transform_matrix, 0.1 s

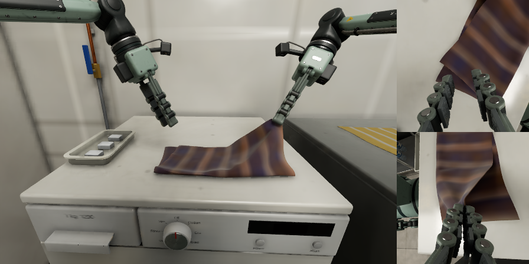R 578 -171 106, -29 50 -82, 86 -24 -45, 2. L 583 104 99, 6 -41 -91, -74 -63 24, 27. Camera 161 5 223, 93 4 -35, 5 -100 0
right matrix: 0.421 0.860 -0.290 0.578 0.834 -0.241 0.496 -0.171 0.357 -0.450 -0.819 0.106; gripper: 0.002
left matrix: 0.669 -0.741 0.061 0.583 -0.659 -0.629 -0.413 0.104 0.344 0.236 -0.909 0.099; gripper: 0.027

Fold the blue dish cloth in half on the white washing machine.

right matrix: 0.422 0.859 -0.289 0.578 0.834 -0.242 0.497 -0.171 0.357 -0.451 -0.818 0.107; gripper: 0.000
left matrix: 0.726 -0.669 0.160 0.594 -0.596 -0.728 -0.340 0.095 0.345 0.151 -0.926 0.085
